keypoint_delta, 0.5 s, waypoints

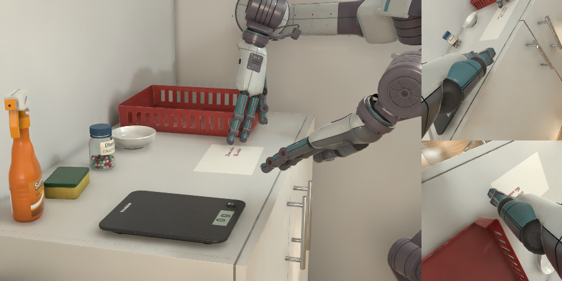R 58 387 1524, -37 76 54, -7 56 -83, 34, tips 73 128 92, 37 175 123, 6 189 126. L 194 416 988, -16 98 -10, 67 3 -74, 35, tips 72 -128 92, 38 -177 120, 6 -190 126. Camera 1259, 0 30 95, 100 1 0

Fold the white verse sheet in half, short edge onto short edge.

R500507499499500500499500500t500500500i501504495 L500500500t500500500i500500500
